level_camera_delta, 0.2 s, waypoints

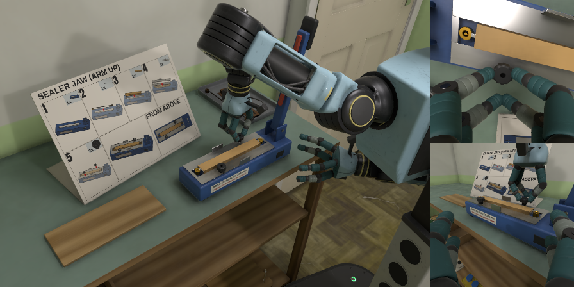R 259 665 803, -98 2 18, 18 -1 98, 112, tips 19 -66 131, 19 66 131, -19 66 131, -19 -66 131. L 83 669 912, 0 100 0, -62 0 -78, 18, tips 18 18 130, 19 -17 130, -19 -6 127, -19 5 127. Base. Camera 757, 2 62 79, 100 -4 0

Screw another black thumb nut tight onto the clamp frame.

R500500500t500500500i500500500m500500500r500500500 L500501500500500500485t500486495i500523490m500511495r500489495 B500500500
